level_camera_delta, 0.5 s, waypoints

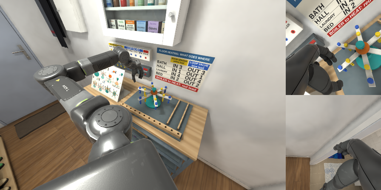R 573 25 -12, -1 100 0, 90 1 43, 96, tips 15 -12 123, 21 106 124, 4 106 125, -13 107 122, -28 104 102. L -38 360 602, 1 100 1, -61 1 -79, 47, tips 15 -16 124, 23 -78 125, 6 -78 125, -10 -40 66, -21 -39 59. Base. Head 65 40. Camera 634, 0 65 76, 100 0 0

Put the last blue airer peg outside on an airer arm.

R499500500 L462501486498494501513t500507500i500494500m500493500r500500500l500500500 B500500500
